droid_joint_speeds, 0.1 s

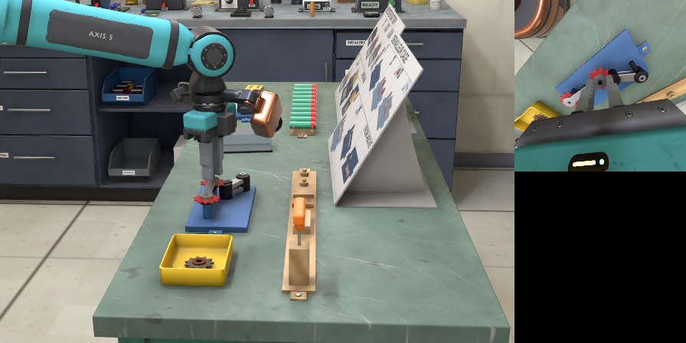R joints -21 -1 104 0 76 47, 608 212 73, 0 0 -100, 43 90 0, 22. Camera 786 -1182 556, -6 94 -33, 100 6 -1

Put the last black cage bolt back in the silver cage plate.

[0.05, 0.03, -0.16, 0.00, 0.14, -0.49, 0.80]
